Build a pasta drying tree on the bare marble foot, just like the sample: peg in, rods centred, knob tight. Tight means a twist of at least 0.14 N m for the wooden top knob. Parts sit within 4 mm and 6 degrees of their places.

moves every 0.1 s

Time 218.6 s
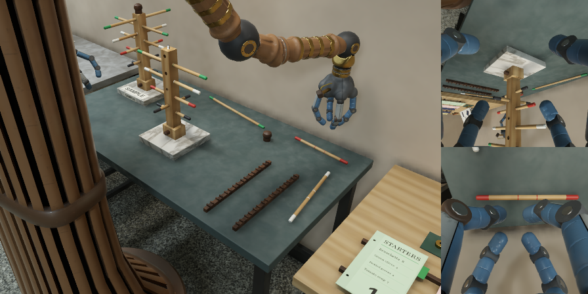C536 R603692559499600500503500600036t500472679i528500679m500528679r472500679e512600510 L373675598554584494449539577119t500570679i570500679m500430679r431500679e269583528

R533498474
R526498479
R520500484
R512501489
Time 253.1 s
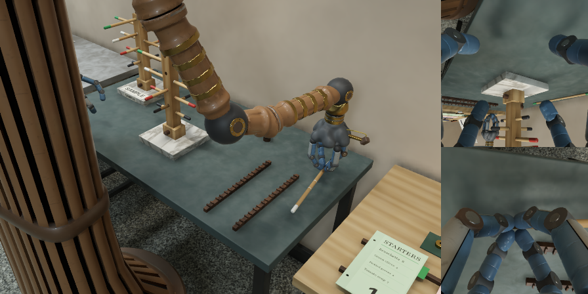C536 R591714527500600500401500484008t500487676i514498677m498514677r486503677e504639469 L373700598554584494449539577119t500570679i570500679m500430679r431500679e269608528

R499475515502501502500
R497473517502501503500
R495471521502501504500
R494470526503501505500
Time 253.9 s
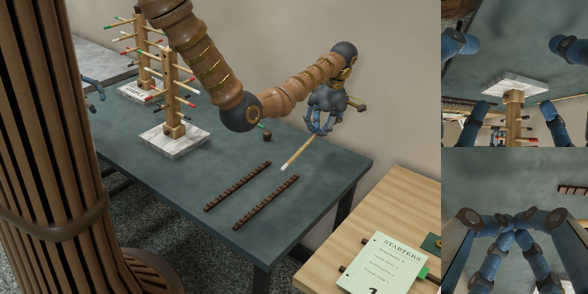C536 R586690548489599510401490488008t500487676i514498677m498514677r486503677e513634475 L373700598554584494449539577119t500570679i570500679m500430679r431500679e269608528

R486475530505502507500
R484476530505502507500
R483477530505502506500
R483479530505502506500
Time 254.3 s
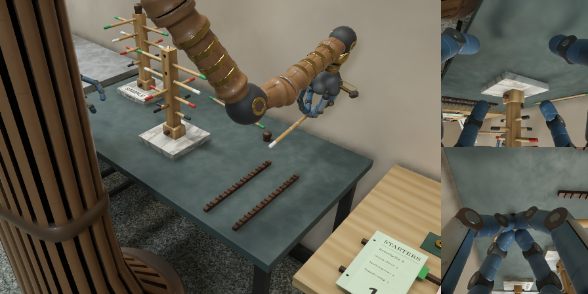C536 R579680562480596518402482490008t500487676i514498677m498514677r486503677e517631480 L373700598554584494449539577119t500570679i570500679m500430679r431500679e269608528

R481481530505502507500
R478483530505501507500
R477482530505501506500
R477481531505502506500
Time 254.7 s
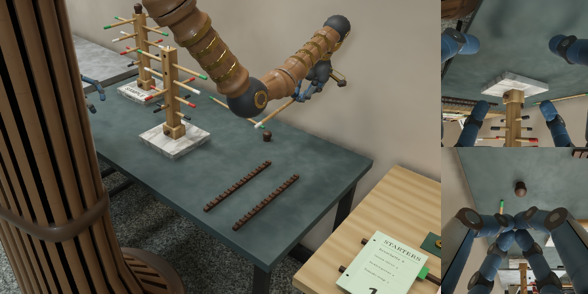C536 R569672576472593525404473490007t500487676i514498677m498514677r486503677e517630486 L373700598554584494449539577119t500570679i570500679m500430679r431500679e269608528

R475482530505502506500
R472484529504501506500
R471487528504501505500
R473488528504502504500
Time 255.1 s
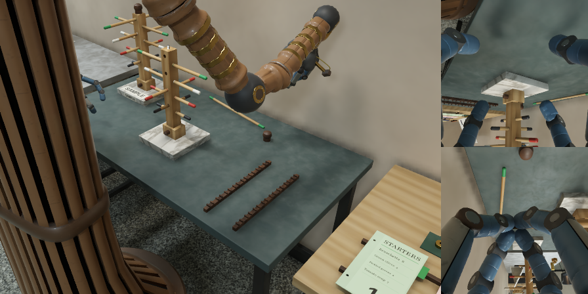C536 R558665590465588531406467491007t500487676i514498677m498514677r486503677e516629492 L373700598554584494449539577119t500570679i570500679m500430679r431500679e269608528

R472489529503501504500
R472488530502500503500
R472489530502501503500e499497512
R472490528
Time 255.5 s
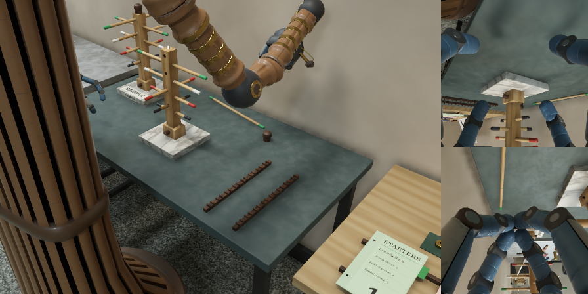C536 R545660604462586534408462491007t500487676i514498677m498514677r486503677e515629498 L373700598554584494449539577119t500570679i570500679m500430679r431500679e269608528

R471491527
R469493528501500501500
R468493527
R468493526
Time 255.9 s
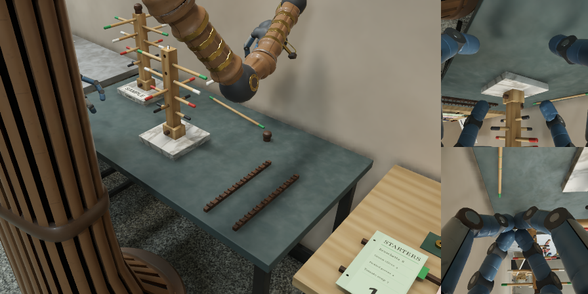C536 R532657617461585535408461491007t500487676i514498677m498514677r486503677e512628504 L372700598554584494449539577119t500570679i570500679m500430679r431500679e269608528

R469492526
R469493527
R471495525
R473497523
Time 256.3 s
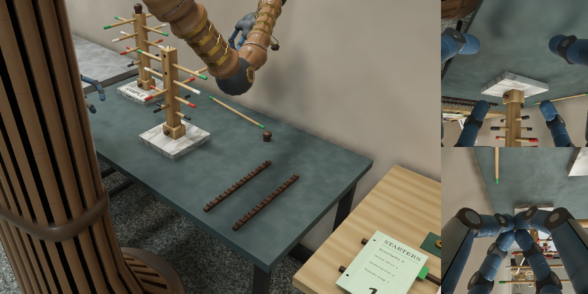C536 R519655629461585535408461491007t500487676i514498677m498514677r486503677e510626511 L372700598554584493449539577119t500570679i570500679m500430679r431500679e269608528

R476497519
R479496515
R484496511
R487497508
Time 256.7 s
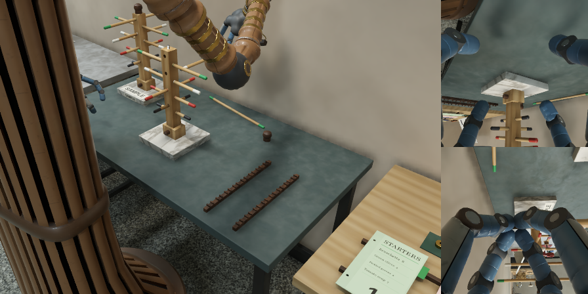C536 R509653637461585535408461491007t500487676i514498677m498514677r486503677e508624516 L372700598554584493449539577119t500570679i570500679m500430679r431500679e269608528

R492498505
R495499503501500500500
hold
hold
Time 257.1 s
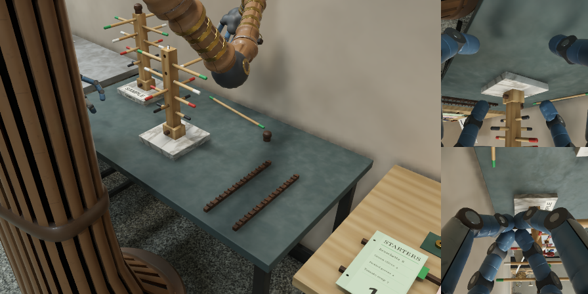C536 R506653639461585536408462491007t500487676i514498677m498514677r486503677e508624518 L372700598554584493449539577119t500570679i570500679m500430679r431500679e269608528

hold
hold
hold
R501498497
hold
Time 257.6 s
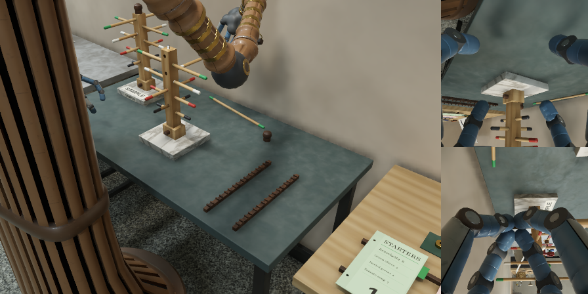C536 R507653639461585536408462491007t500487676i514498677m498514677r486503677e508624517 L372700598554584493449539577119t500570679i570500679m500430679r431500679e269608528

hold
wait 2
R499499498
R498499498
R498500497
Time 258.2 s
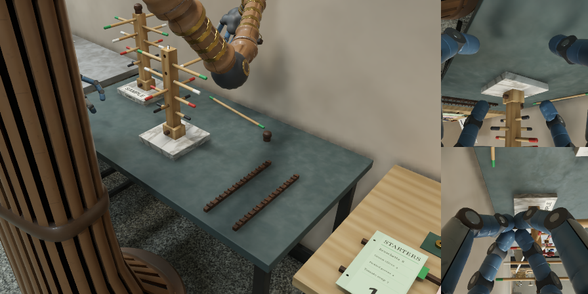C536 R506653638461585536408462491007t500487676i514498677m498514677r486503677e507624517 L372700598554584493449539577119t500570679i570500679m500430679r431500679e269608528

R498500497
R499500497
R499500497
R498501496
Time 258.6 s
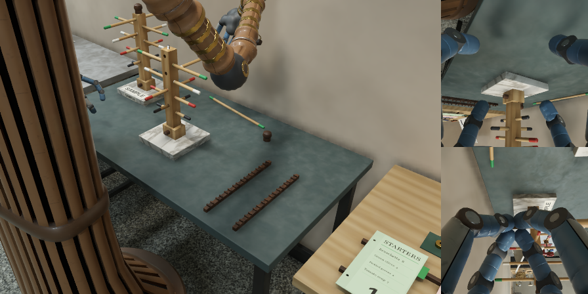C536 R505653638461585536408462491007t500487676i514498677m498514677r486503677e507625517 L372700598554584493449539577119t500570679i570500679m500430679r431500679e269608528

R497500496
R498500496
R498500496
R497499496
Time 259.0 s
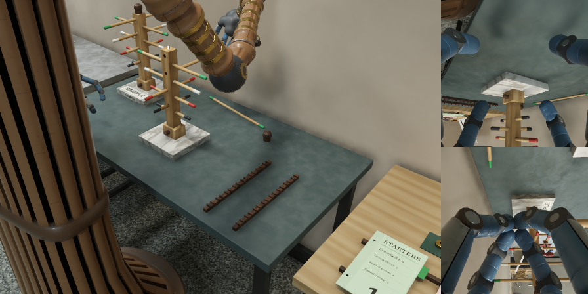C536 R504654636461585536408462491007t500487676i514498677m498514677r486503677e506626515 L372700598554584493449539577119t500570679i570500679m500430679r431500679e269608528

R497499495
R498499495
R498499495
R497499495
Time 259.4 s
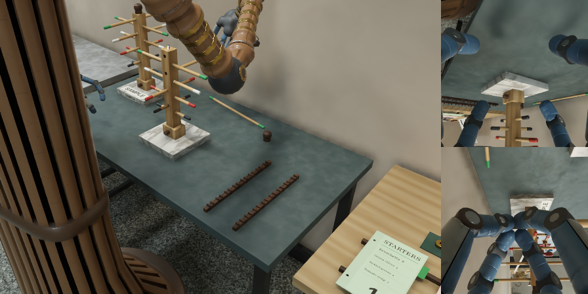C536 R503654635461585536408462491007t500487676i514498677m498514677r486503677e505627514 L372700598554584493449539577119t500570679i570500679m500430679r431500679e269608528

R497499495
R498499495
R498499494
R497499494
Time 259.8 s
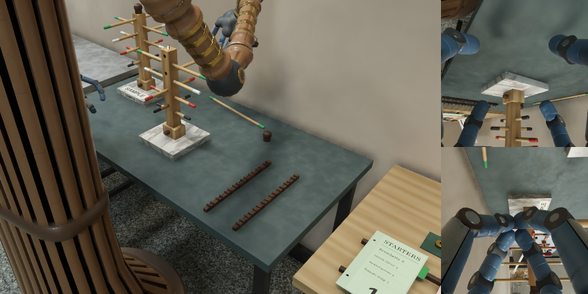C536 R502654633461585536408462491007t500487676i514498677m498514677r486503677e504628513 L372700598554584493449539577119t500570679i570500679m500430679r431500679e269608528

R497499494
R497499494
R497500495
R497500495
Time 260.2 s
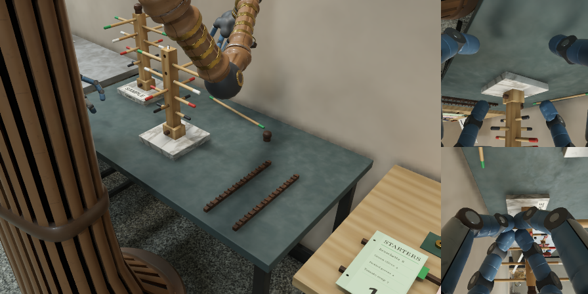C536 R500654632461585536408462491007t500487676i514498677m498514677r486503677e503630512 L372700598554584493449539577119t500570679i570500679m500430679r431500679e269608528

R497499494
R496498494
R496499494
R496500494
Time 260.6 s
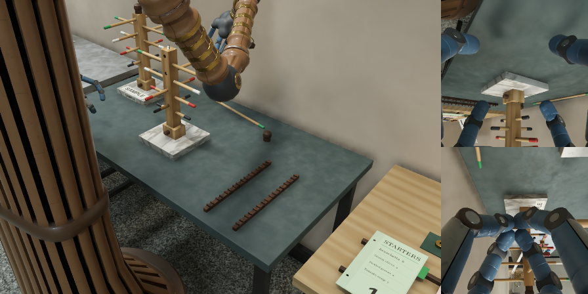C536 R498654630461585536408462491007t500487676i514498677m498514677r486503677e502631510 L372700598554584493449539577119t500570679i570500679m500430679r431500679e269608528

R497499494
R496499494
R496499494
R496499495
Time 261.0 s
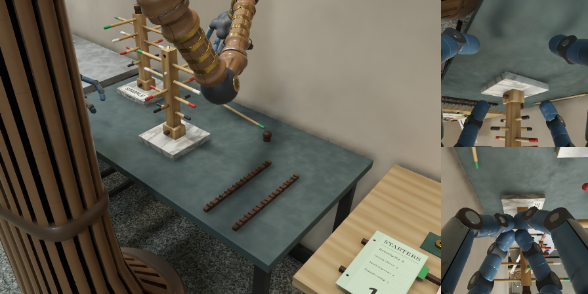C536 R497654628461585536408462491007t500487676i514498677m498514677r486503677e500632509 L372700598554584493449539577119t500570679i570500679m500430679r431500679e269608528

R497499495
R497499494
R497499494
R496499494
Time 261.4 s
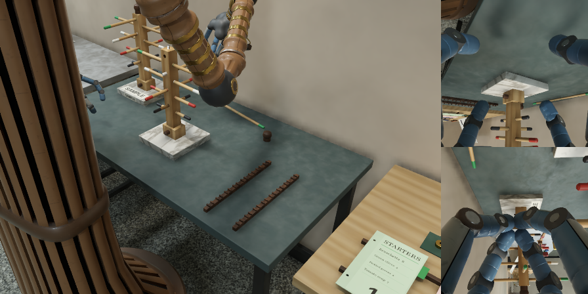C536 R495654626461585536408462491007t500487676i514498677m498514677r486503677e499633507 L372700598554584493449539577119t500570679i570500679m500430679r431500679e269608528

R496499495
R496499495
R496499494499500501500
R497500494
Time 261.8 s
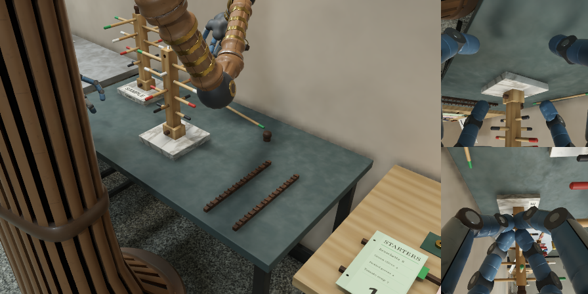C536 R493653624461585535408461491007t500487676i514498677m498514677r486503677e498634506 L372700598554584493449539577119t500570679i570500679m500430679r431500679e269608528

R497499494
R497499494
R497500495
R497500495
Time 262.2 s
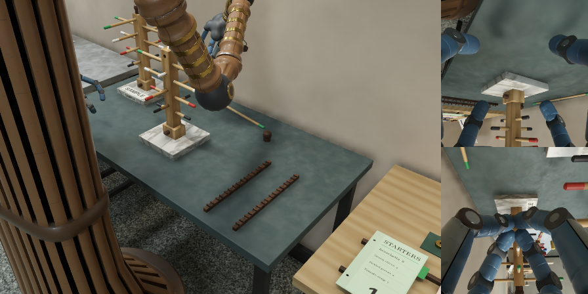C536 R491654622460585535408461491007t500487676i514498677m498514677r486503677e496635505 L372700598554584493449539577119t500570679i570500679m500430679r431500679e269608528

R497500495
R497499494
R496499494
R496499494
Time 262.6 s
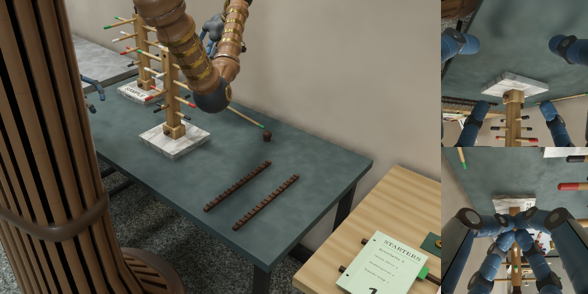C536 R490654621460585535408461491007t500487676i514498677m498514677r486503677e495636503 L372700598554584493449539577119t500570679i570500679m500430679r431500679e269608528

R496499494
R496499494
R495499494
R495499494
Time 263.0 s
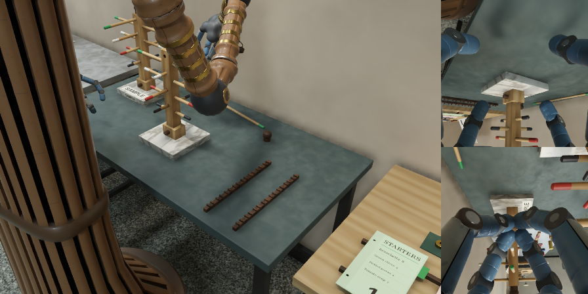C536 R488653619461585535408461491007t500487676i514498677m498514677r486503677e493638502 L372700598554584493449539577119t500570679i570500679m500430679r431500679e269608528

R496500494
R496500494
R496500495
R497499495
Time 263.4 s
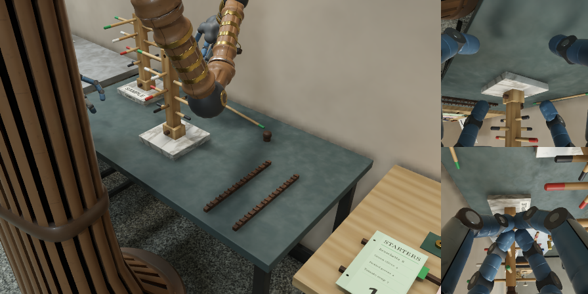C536 R486654617460585535408461491007t500487676i514497677m498514677r486503677e491639501 L372700598554584493449539577119t500570679i570500679m500430679r431500679e269608528

R497499494
R497499494
R497499495
R497499495
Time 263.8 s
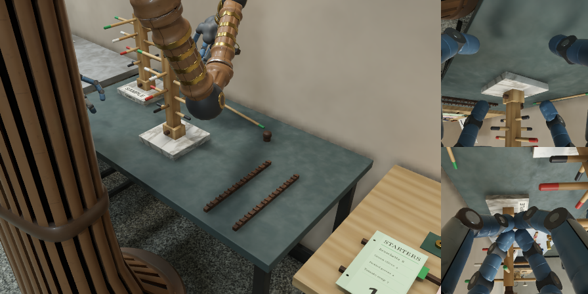C536 R484654615460585535408461491007t500487676i514497677m498514677r486503677e490640499 L372700598554584493449539577119t500570679i570500679m500430679r431500679e269608528

R497500494
R497500494
R497499494
R497499494
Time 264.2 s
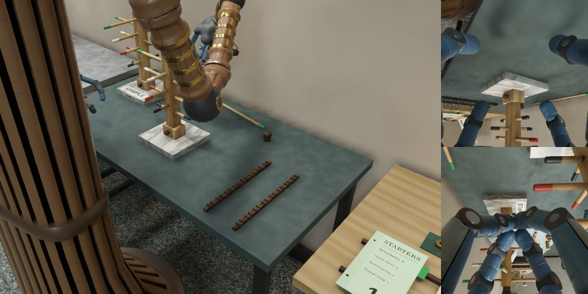C536 R483654613460585535408461491007t500487676i514498677m498514677r486503677e488640498 L372700598554584493449539577119t500570679i570500679m500430679r431500679e269608528

R497499494
R497500494
R497500495
R496499495
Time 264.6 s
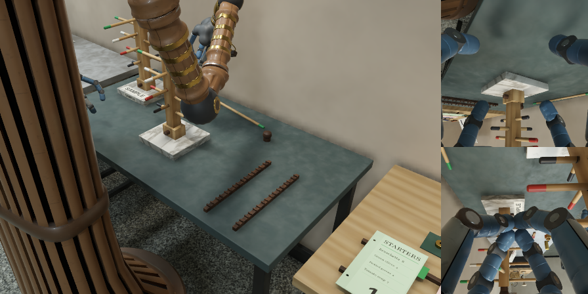C536 R481654611460585535408461491007t500487676i514498677m498514677r486503677e487641497 L372700598554584493449539577119t500570679i570500679m500430679r431500679e269608528

R496498494
R496498494
R497499494
R497500494
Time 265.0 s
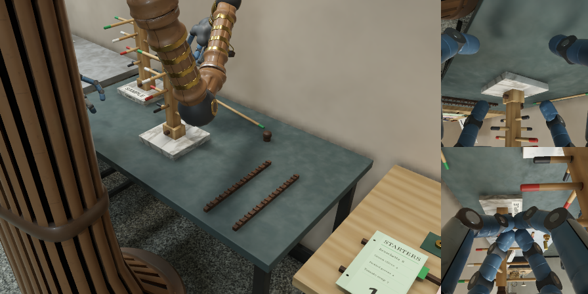C536 R480654609460585535408461491007t500487676i514498677m498514677r486503677e485642495 L372700598554584493449539577119t500570679i570500679m500430679r431500679e269608528

R496500494
R496499495
R496499495
R496499495
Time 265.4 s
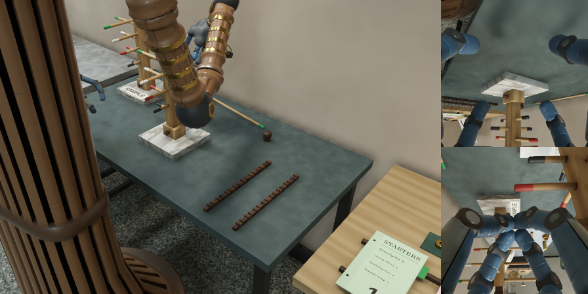C536 R478654608460585535408461491007t500487676i514497677m498514677r486503677e483643494 L372700598554584493449539577119t500570679i570500679m500430679r431500679e269608528

R497499495
R497499495
R497499495
R497499494
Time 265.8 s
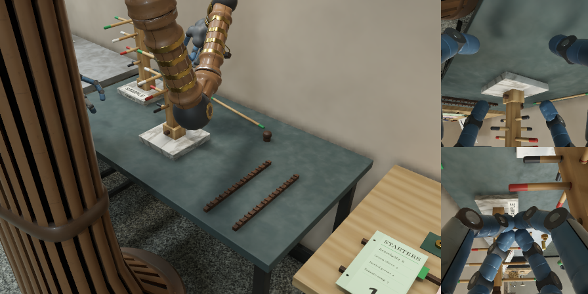C536 R476653606460585535408461491007t500487676i514497677m498514677r486503677e482644493 L372700598554584493449539577119t500570679i570500679m500430679r431500679e269608528

R498499495
R499500496
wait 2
Rt500506497r511497494
Rt500502498i494503496m502493496r507497495
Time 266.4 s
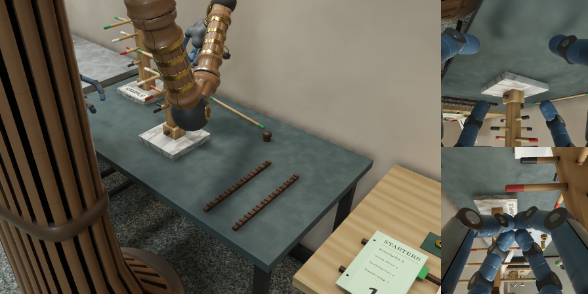C536 R476654605460585535408461491007t500487676i514497677m498514677r486503677e481644492 L372700598554584493449539577119t500570679i570500679m500430679r431500679e269608528

Rt500494500i504503499m502503499r497497499
Rt500486502i512503502m502512502r488497501
Rt500485503i514503503m502514503r486497503
Rt500489503i513501503r487499503
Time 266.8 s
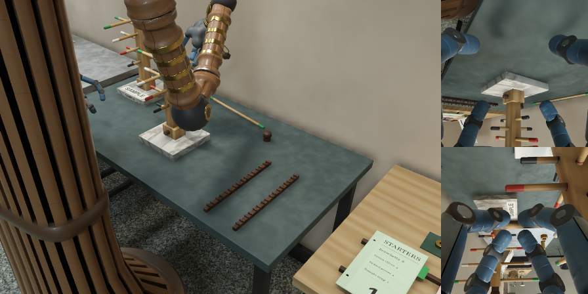C536 R476654605460585535408461491027t500476678i522500678m500523678r478500677e481644492 L372700598554584493449539577119t500570679i570500679m500430679r431500679e269608528

Rt500496501i506500501r494500501
Ri502500500r498500500
hold
Ri499500500
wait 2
R500498499
R502497498
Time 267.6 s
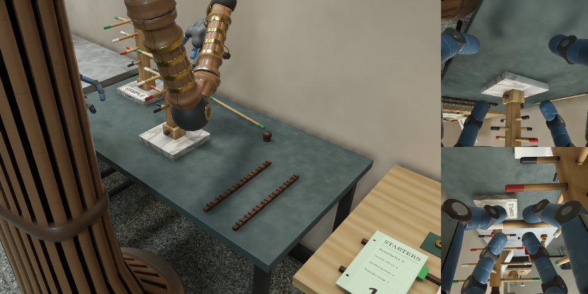C536 R476653605460585535408461491037t500472679i528500679m500528679r472500679e481644492 L372700598554584493449539577119t500570679i570500679m500430679r431500679e269608528

R503495498
R506494499
R508492500
R512491502
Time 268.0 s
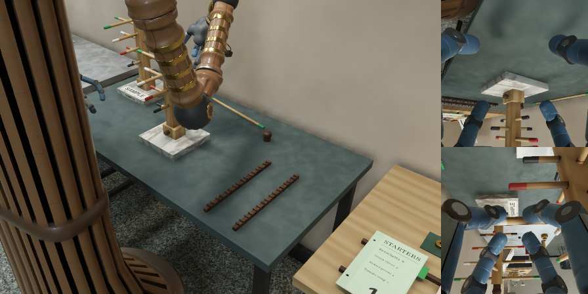C536 R478651605460585535408461491037t500472679i528500679m500528679r472500679e483643493 L372700598554584493449539577119t500570679i570500679m500430679r431500679e269608528

R516491505
R522493507
R527494507499501500500
R530498507498504500500
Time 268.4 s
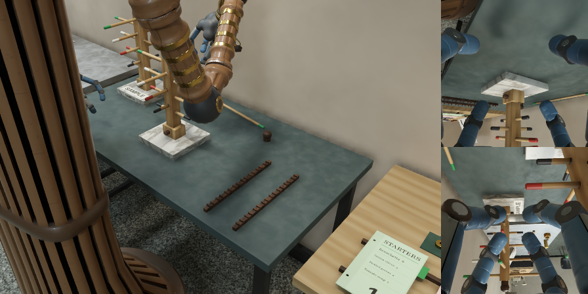C536 R487648609461585534408461492037t500472679i528500679m500528679r472500679e490640497 L372700598554584494449539577119t500570679i570500679m500430679r431500679e269608528

R532501507496507500500e520490508
R530504508494509501500
R528507508493511501500
R524508507492513500500
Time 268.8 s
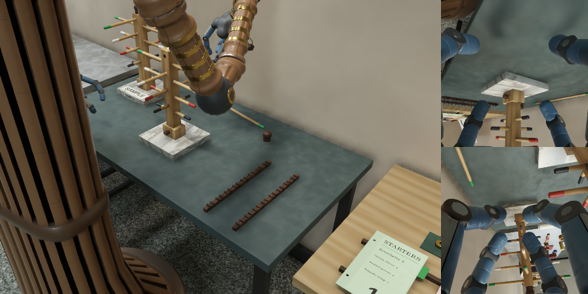C536 R500650612463587532409459507037t500472679i528500679m500528679r472500679e498636501 L372700598554584494449539577119t500570679i570500679m500430679r431500679e269608528

R522507507492514500500
R520508506492514500500
R519510505492515500500
R518512505492515500500
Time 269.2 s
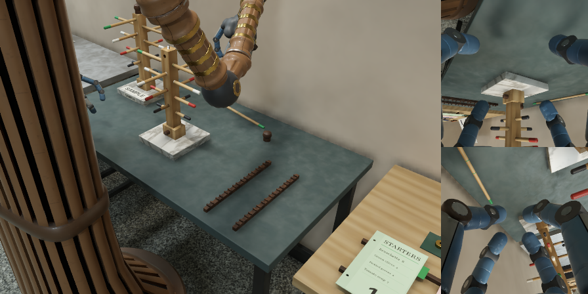C536 R510655616469591527414461532037t500472679i528500679m500528679r472500679e501633506 L372700598554584494449539577119t500570679i570500679m500430679r431500679e269608528

R518513505493514500500
R516514505493514499500
R515513504493515499500
R515514504493515499500
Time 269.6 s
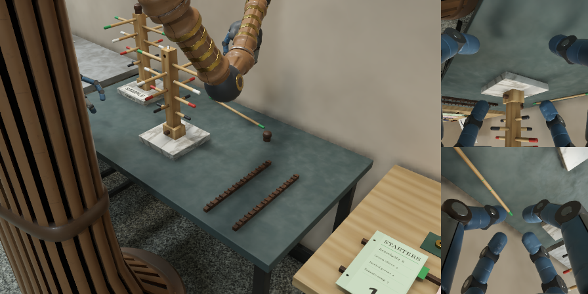C536 R517661618475594523423466555037t500472679i528500679m500528679r472500679e503630509 L372700598554584494449539577119t500570679i570500679m500430679r431500679e269608528

R515515504493515499500
R513517504493515499500
R512519504494515498500
R511521504494515498500
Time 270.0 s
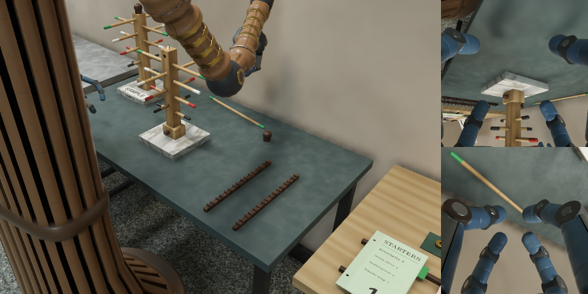C536 R523669620480596517438474574037t500472679i528500679m500528679r472500679e504628513 L372700598554584494449539577119t500570679i570500679m500430679r431500679e269608528

R511522503494515498500
R510523503495515497500
R509524503495516497500
R508525502495516498500
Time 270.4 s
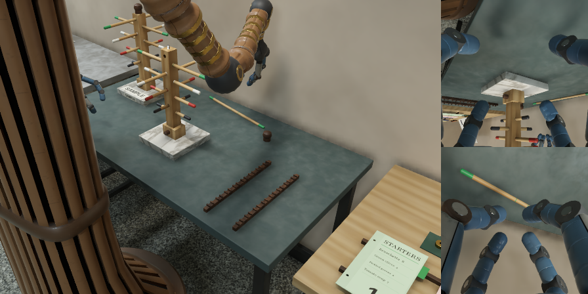C536 R528680622486598512457483589037t500472679i528500679m500528679r472500679e503627516 L372700598554584494449539577119t500570679i570500679m500430679r431500679e269608528

R508525502495515497500
R507527503496515497500
R506528502496515497500
R506529501496515496500
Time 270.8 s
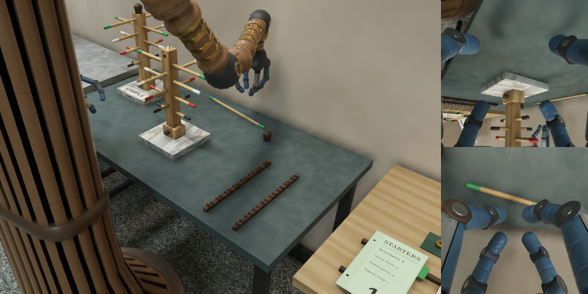C536 R531692624492599507478492597037t500472679i528500679m500528679r472500679e502625520 L372700598554584494449539577119t500570679i570500679m500430679r431500679e269608528

R505530501496515496500
R505532502497515497500
R504533503498513497500
R502532502498510497500
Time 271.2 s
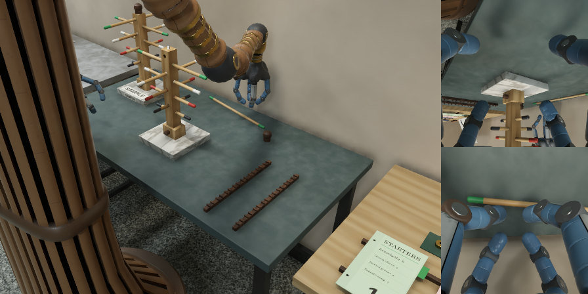C536 R533707625497600502500498600037t500472679i528500679m500528679r472500679e500623526 L372700598554584494449539577119t500570679i570500679m500430679r431500679e269608528

R502529502499508497500
R501521501500506498500
R501512499500503499500
R501504498
